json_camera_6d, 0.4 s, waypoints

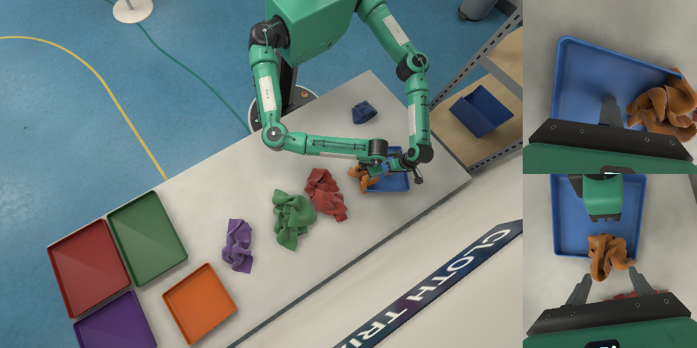R 448 -17 1196, 17 32 93, 26 90 -35, 70. L 579 0 1290, -22 38 90, -97 3 -25, 0. Base. Camera 2015, -1 -35 -94
{"right": {"position": [0.448, -0.017, 1.196], "rotation": [0.952, -0.298, -0.071, 0.256, 0.901, -0.350], "gripper": 0.070}, "left": {"position": [0.579, 0.000, 1.290], "rotation": [0.119, 0.923, -0.365, -0.969, 0.028, -0.246], "gripper": 0.000}, "base": [0.000, 0.000, 0.000]}

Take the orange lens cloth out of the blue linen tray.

{"right": {"position": [0.437, -0.012, 1.197], "rotation": [0.955, -0.264, -0.133, 0.205, 0.915, -0.346], "gripper": 0.070}, "left": {"position": [0.578, 0.001, 1.293], "rotation": [0.119, 0.923, -0.365, -0.969, 0.027, -0.247], "gripper": 0.000}, "base": [0.000, 0.000, 0.000]}
